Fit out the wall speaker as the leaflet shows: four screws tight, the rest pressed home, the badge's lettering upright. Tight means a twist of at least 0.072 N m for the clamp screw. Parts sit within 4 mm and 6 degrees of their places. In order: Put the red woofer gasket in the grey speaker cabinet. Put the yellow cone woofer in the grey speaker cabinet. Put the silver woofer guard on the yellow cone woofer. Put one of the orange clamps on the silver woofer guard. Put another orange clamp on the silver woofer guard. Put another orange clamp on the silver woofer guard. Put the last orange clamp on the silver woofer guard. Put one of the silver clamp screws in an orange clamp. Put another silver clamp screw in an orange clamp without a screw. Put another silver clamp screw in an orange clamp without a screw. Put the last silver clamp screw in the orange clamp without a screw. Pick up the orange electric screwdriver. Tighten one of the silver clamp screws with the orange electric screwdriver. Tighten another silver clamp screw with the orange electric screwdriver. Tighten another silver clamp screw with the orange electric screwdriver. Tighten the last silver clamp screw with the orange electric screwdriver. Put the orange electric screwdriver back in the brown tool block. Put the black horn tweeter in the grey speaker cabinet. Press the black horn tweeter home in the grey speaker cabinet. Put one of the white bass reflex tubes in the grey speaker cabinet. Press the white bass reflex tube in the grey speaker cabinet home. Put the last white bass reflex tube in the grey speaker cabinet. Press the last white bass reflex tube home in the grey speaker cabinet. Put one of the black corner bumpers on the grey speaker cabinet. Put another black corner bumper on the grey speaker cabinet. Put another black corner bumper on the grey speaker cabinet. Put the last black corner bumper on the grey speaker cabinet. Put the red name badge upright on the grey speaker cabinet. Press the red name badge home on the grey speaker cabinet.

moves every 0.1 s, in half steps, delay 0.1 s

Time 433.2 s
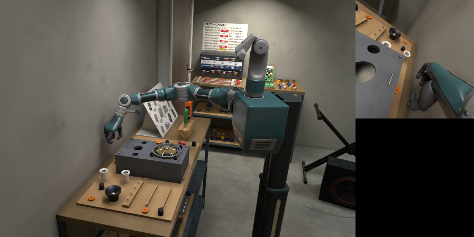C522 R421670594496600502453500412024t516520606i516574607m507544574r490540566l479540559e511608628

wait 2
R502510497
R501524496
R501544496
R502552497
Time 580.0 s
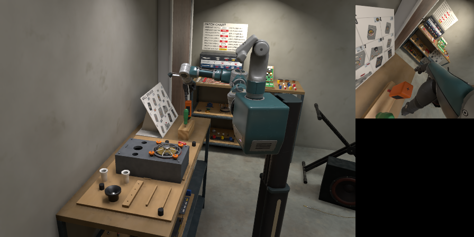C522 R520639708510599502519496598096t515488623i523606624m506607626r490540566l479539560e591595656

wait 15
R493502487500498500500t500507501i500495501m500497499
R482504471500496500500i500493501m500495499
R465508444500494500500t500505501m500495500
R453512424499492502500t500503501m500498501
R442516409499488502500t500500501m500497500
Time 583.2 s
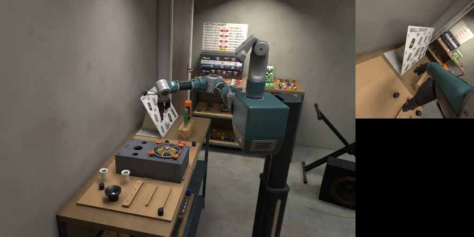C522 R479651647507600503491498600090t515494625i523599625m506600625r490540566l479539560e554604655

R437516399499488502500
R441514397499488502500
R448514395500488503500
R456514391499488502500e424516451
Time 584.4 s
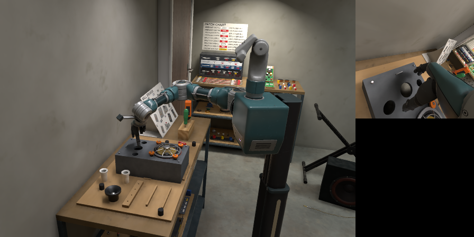C522 R451662583503600502466499594090t515494625i523599625m506600625r490540566l479539560e507604623

R480516387499486502500
R476516389499486502500
R476516389499488502500
R474514388499488502500
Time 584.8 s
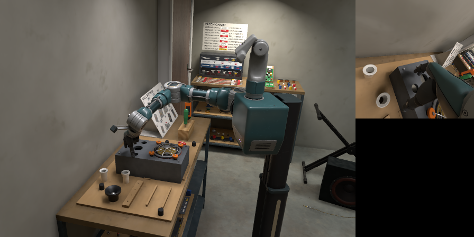C522 R445665561502600502458499591090t515494625i523599625m506600625r490540566l479539560e497604606

R474514388499488502500e474510401
R472514386498488503500e479510397
R474516385498488503500e486512395
R478522389499486502500e493520395
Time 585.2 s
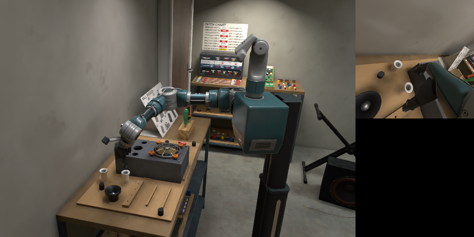C522 R439668538501600502451499587090t515494625i523599625m506600625r490540566l479539560e492606586

R481526395499486502500e501518402
R485538422498488503500
R490548451498490503500
R496544479499492502500
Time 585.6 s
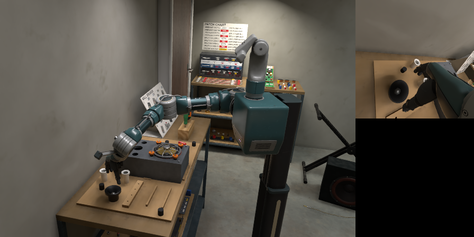C522 R434674518501600501443500582090t515494625i523599625m506600625r490540566l479539560e491610567

R499530492
R501514498
hold
hold
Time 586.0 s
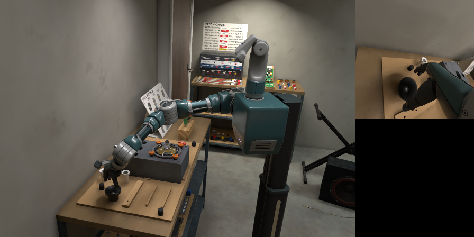C522 R433681515500600500440500580090t515494625i523599625m506600625r490540566l479539560e492614564

hold
hold
hold
R502500501
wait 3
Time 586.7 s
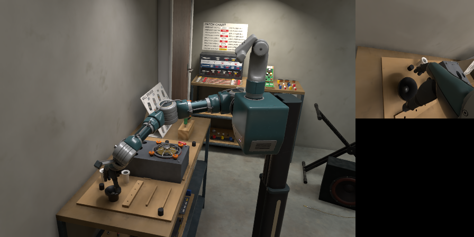C522 R433681515500600500440500580090t515494625i523599625m506600625r490540566l479539560e492614564

R504506498
R504514498
R503524500
R503528500
R503526500
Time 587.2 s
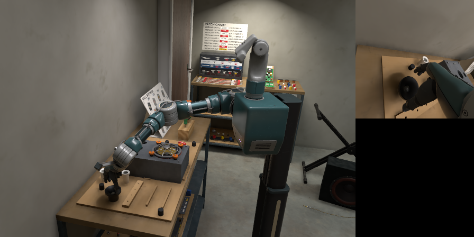C522 R433684515500600500440500580090t515494625i523599625m506600625r490540566l479539560e492615564

R502518497
R502510497
hold
hold
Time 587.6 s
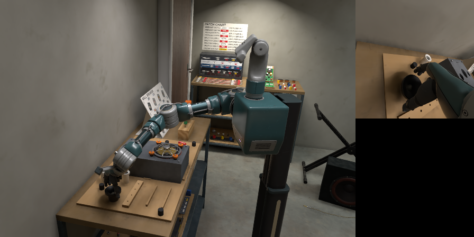C522 R433688515500600500440500580090t515494625i523599625m506600625r490540566l479539560e493618563

Ri500497500m500497500
Rt500503499i500494500m500495500
Rm500495500
Ri500495500m500495500
Rt500504500i500494500m500495500
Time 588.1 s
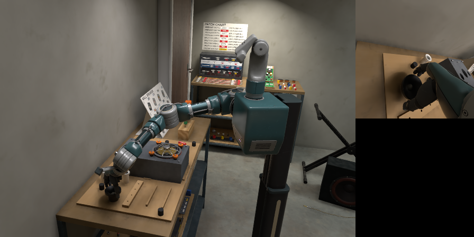C522 R433688515500600500440500580082t515497624i523593625m506595625r490540566l479539560e493618563

Rt500506500i500494500m500495500
Rt500506500i500494500m500495500
Rt500505500i500495500m500495500
Rt500505500i500499500m500495500
Rt500506500m500495500
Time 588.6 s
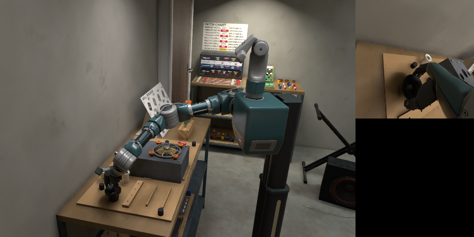C522 R433688515500600500440500580069t515504624i523587625m506588625r490540566l479539560e493618563

Rt500504500i500497500m500499500
Rt500512500i500492500m500495499r500501498l500500498
R503496500t501520499i499488500m500490499r500500497l500500497
R503484500t501522499i499487500m500489499r500500497
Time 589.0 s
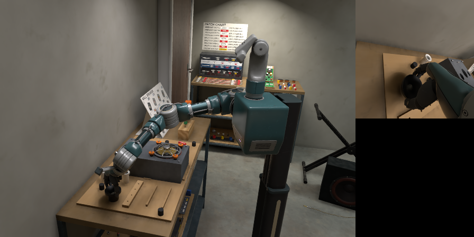C522 R433688515500600500440500580066t515506624i524586625m506587625r490540566l479539559e493618563

R503470500t501523498i499487499m500488498r500500497l501500497
R501464498t501524498r500500497
R501466498r500500497l501501498e498478503
R501478498r500500497l500500498
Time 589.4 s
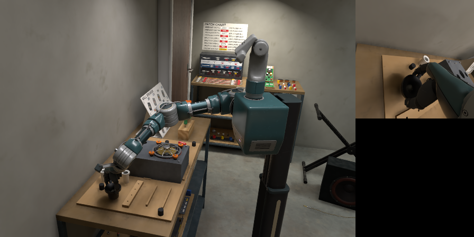C522 R433684515500600500440500580064t515506624i524585625m506586625r490540562l479539556e492616564

hold
Rt502524498r500501497l500500498
hold
hold
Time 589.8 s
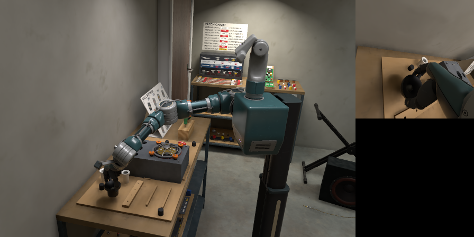C522 R433682515500600500440500580064t515506624i524585625m506586625r490540559l479540553e492614564

R503484500r500501498l500501499
R504468501
R505436509
R510416520r499501499l500501499
